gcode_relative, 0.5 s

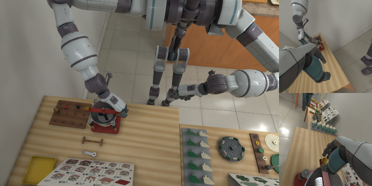R 525 -345 190, 0 0 -100, 53 85 0, 27, tips 21 34 153, 34 82 154, 9 81 154. L 414 24 227, -2 -2 -100, 2 100 -2, 23, tips 21 -28 153, 22 -88 154, 9 -54 93. Base. Camera 916 -216 1113, -50 -2 -87, -9 100 3

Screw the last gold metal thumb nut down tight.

T1 G91 G1 X0.2 Y-2.4 Z-0.1 A0.0 B-0.4 C46.5 S28.2
T1 M100 (index) 0.0 1.1 0.0
T2 G91 G1 X0.0 Y0.0 Z0.0 A0.0 B0.0 C0.0 S23.3
